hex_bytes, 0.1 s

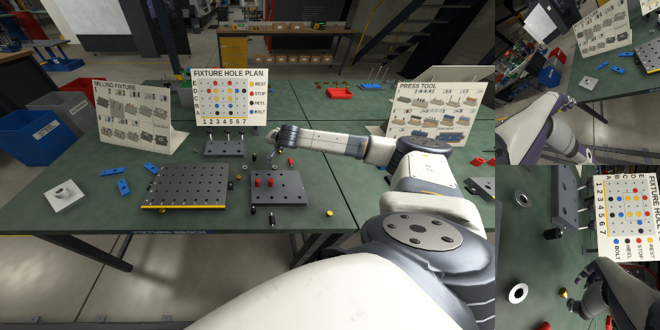R 144 505 592, 43 82 38, -67 0 74, 18, tips 15 24 125, 15 70 126, 7 43 75, -10 40 67, -21 39 60. L -579 280 24, 0 100 0, 47 0 -88, 96, tips 15 12 123, 21 -106 124, 4 -106 125, -13 -107 122, -28 -104 102. Base. Head -28 47. Camera 1416, 0 73 69, 100 0 0

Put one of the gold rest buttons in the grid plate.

8017FC8068187D182FCE7800800800800800800800800800800800800800800800800800800800800800000800800800800800800800800800800800800800800800800800800800800
